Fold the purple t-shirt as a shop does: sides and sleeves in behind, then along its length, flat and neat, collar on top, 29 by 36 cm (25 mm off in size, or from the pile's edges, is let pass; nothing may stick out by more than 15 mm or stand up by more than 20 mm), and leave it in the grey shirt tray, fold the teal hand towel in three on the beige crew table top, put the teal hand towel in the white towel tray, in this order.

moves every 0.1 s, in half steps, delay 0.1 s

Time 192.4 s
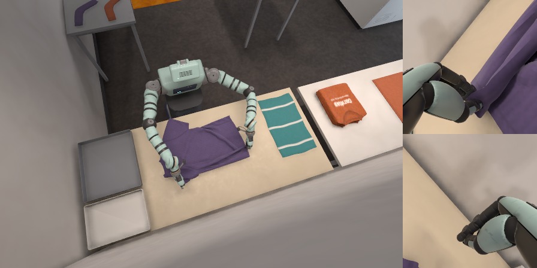C570 R482833278509597476536474410000t508541602i517538604m505537560e427790371 L600847352502600492479509597000t516464603i519452606m507455605e604815452

Rt498464504i501539503m499518537
Rt502461502i502543499m498540542
Rt503464497i501530497m499548528
hold
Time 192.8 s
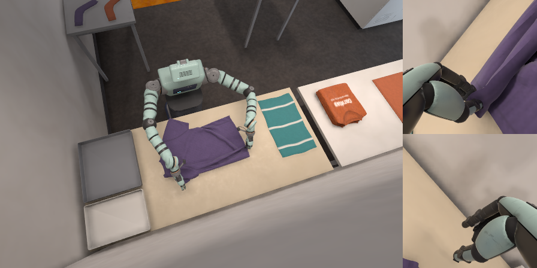C570 R482833278509597476536474410061t509501605i519579607m503569605e427790371 L600847352502600492479509597000t516464603i519452606m507455605e604815452

Rt503488497i500510497m500516500
Rm500510500
Rt501499500i499504499m500506500
hold
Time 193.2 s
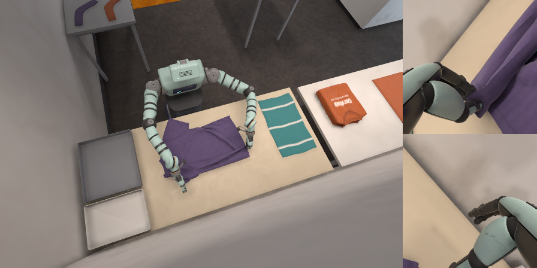C570 R482833278509597476536474410080t512489603i519587605m503588605e427790371 L600847352502600492479509597000t516464603i519452606m507455605e604815452

R497496505t501500501
R495496510 L497496508 B502500500
R493496516i499500500 L493496514 B505500500
R493498519 L493498516 B509500500
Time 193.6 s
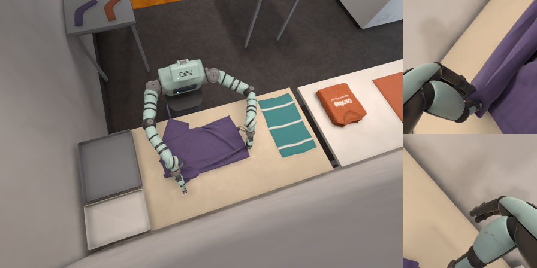C570 R482832279509597476536474411080t513489603i518590604m503589605e426789370 L600846352502600491479509597000t516464603i519452606m507455605e605815452

R494500524 L494498521 B511500500
R491498526 L494498524 B512500500
R491496529 L491496526 B513500500
R491494529 L490494525 B512500500
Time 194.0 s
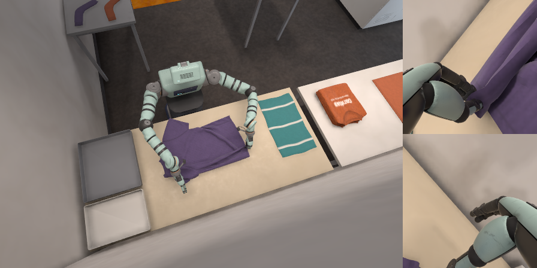C570 R482833279509597476536474411080t513489603i517589604m503589605e421785366 L600847352502600491479509597000t516464603i519452606m507455605e609814452

R491498523 L493496522 B511500500
R493496519 L494496518 B508500500
R496496514 L496494511 B505500500
hold
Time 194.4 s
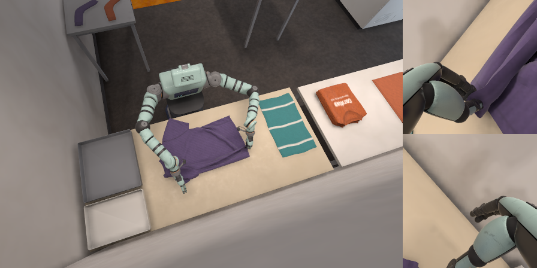C570 R482833278509597476536474411080t513489603i517589604m503589605e418783364 L600847352502600492479509597000t516464603i519452606m507455605e611813451

hold
hold
hold
hold
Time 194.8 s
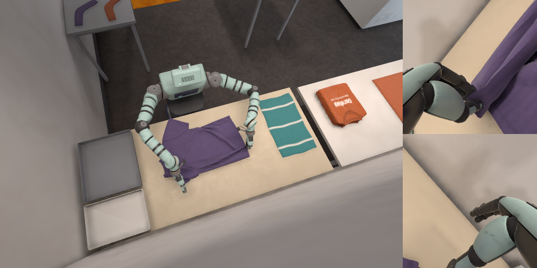C570 R482832279509597476536474411080t513489603i517589604m503589605e418783364 L600846352502600491479509597000t516464603i519452606m507455605e611813451

R495508507503502500500t500505501i500496501m500496500
R492516512507504502500t500506501i500492501m500492500
R492518512507506502500t500506501m500495500
R492518512507506502500t500508501i500493500m500494500
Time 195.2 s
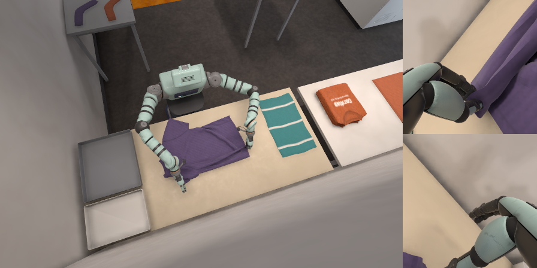C570 R481836280508598480534478409075t513495604i517582605m503583605e418784364 L600847352502600492479509597000t516464603i519452606m507455605e611813451

R492520512507506502500t500510500i500495500m500495500
R492520512507506502500t500510500i500493500m500493500
R492520512508506503500t500509500m500489500
R492518512508504503500t500504500i500495500m500495500
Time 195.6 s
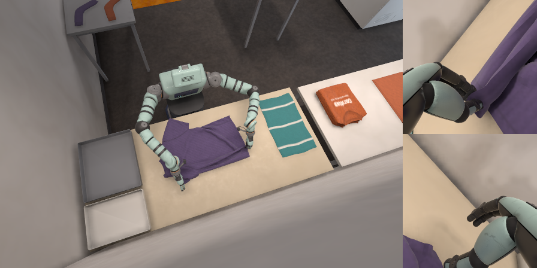C570 R480840282506599484531483406058t513505605i517575605m504577605e419784363 L600847352502600492479509597000t516464603i519452606m507455605e611813451

R495510510504502502500t500504500i500495500m500495500
Rt500502500i500498500m500499500
Rt501513499i500491500m500495500
Rt500501500i500498500m500499500
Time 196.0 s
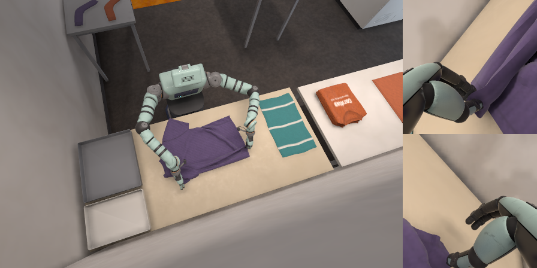C570 R479843283504599487529486405048t513510605i517571605m504571605e419785363 L600847352502600492479509597000t516464603i519452606m507455605e611813451

Rt500513498i500490499m500494499
Rt499495500i500502500m500499500
R498496501
R499496498m500502500
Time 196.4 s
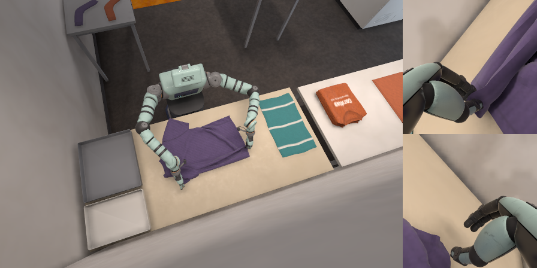C570 R479843283504599487529486405040t513514604i517567605m504567605e419785363 L600847352502600492479509597000t516464603i519452606m507455605e611813451

hold
R500498503
hold
hold
R497522503503500500500m500499500
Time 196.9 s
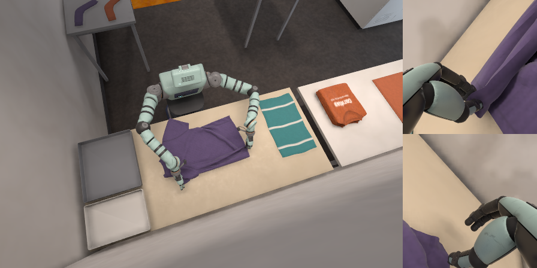C570 R479843283504599487529486405045t512510605i517568605m504569605e419785363 L600847352502600492479509597000t516464603i519452606m507455605e611813451

R498548501507500502500t500501500m500500501
R498548501507500502500i500499500m500499500
R498538501507500502500t500502500i500498500m500498500
R500526503507500502500t501505500i500497500
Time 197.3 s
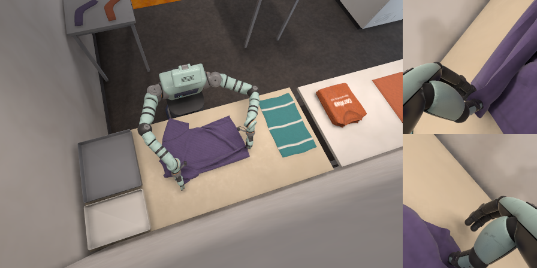C570 R479853283503600492530492405044t512511605i517568605m504568605e422791362 L600847352502600492479509597000t516464603i519452606m507455605e611813451

R498514504504500502500t500501500i500499500
R498506504503500500500
hold
Rt501498500
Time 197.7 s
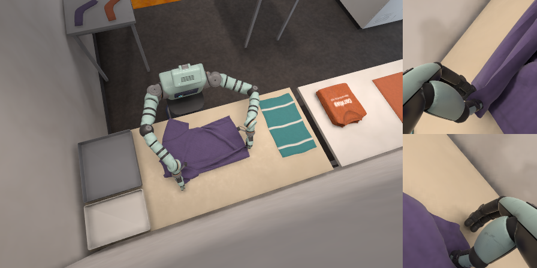C570 R479855283502600495530495405040t512514604i517566605m504567605e424792361 L600846352502600491479509597000t516464603i519452606m507455605e611813451

hold
hold
Rt501501500i500498500m500497500
Rt501506500i500496500m500498500
Rt501501501i500498500
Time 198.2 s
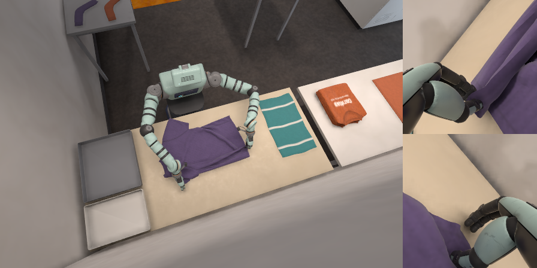C570 R479855283502600496530495405038t512514604i517565605m504565605e424793361 L600847352502600491479509597000t516464603i519452606m507455605e611813451

Rt502508500i500495500m500498500
Rt502516497i500490498m500494499
Rt501502500i500498500m500499500
Rt501509499i500494499m500496500
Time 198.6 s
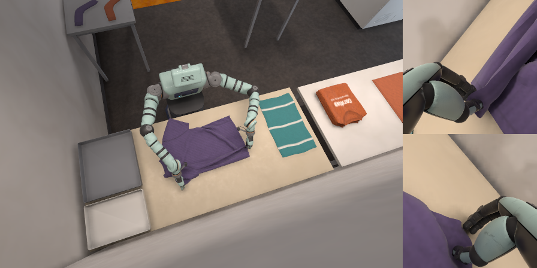C570 R479855283502600496530495405024t513523603i517558605m504561605e424793361 L600847352502600492479509597000t516464603i519452606m507455605e611813451

Rt502517495i500488497m500492498
Rt503528489i500480493m500488497
Rt503526488i500481493m500488496
Rt502515493i499488495m500493498
